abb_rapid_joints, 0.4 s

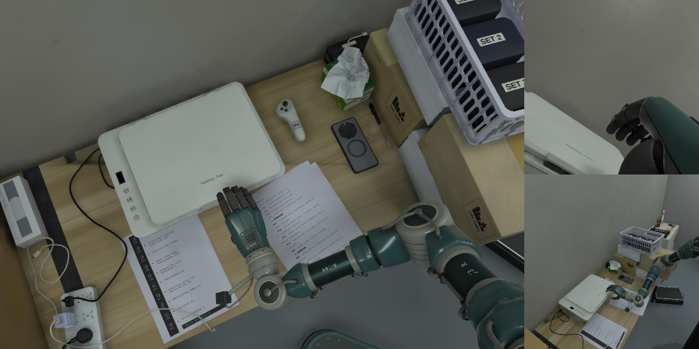R joints 19 39 -58 87 -48 -85 112, 550 -323 957, 54 -52 -66, 47 -46 75, 55, tips 15 12 124, 21 82 125, 4 81 125, -13 82 122, -27 84 109. Torso joints 900. Camera 403 -109 1913, 10 -31 -94, -93 -36 2
MoveAbsJ [18.8,38.9,-57.9,86.5,-48.3,-85.1,112.3], vmax, fine, tool0;
g_MoveTo 54.6;
Set_thumb [15.0,11.9,124.0];
Set_index [21.0,81.6,125.3];
Set_middle [4.1,81.5,125.4];
Set_ring [-12.6,82.2,121.8];
Set_little [-27.4,83.8,109.1];
Set_torso [899.5];

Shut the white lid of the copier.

MoveAbsJ [17.3,41.1,-56.2,95.9,-44.0,-87.9,106.5], vmax, fine, tool0;
g_MoveTo 69.9;
Set_thumb [15.0,4.8,124.0];
Set_index [21.0,88.7,125.2];
Set_middle [4.1,88.6,125.4];
Set_ring [-12.6,89.3,121.7];
Set_little [-27.4,89.9,109.1];
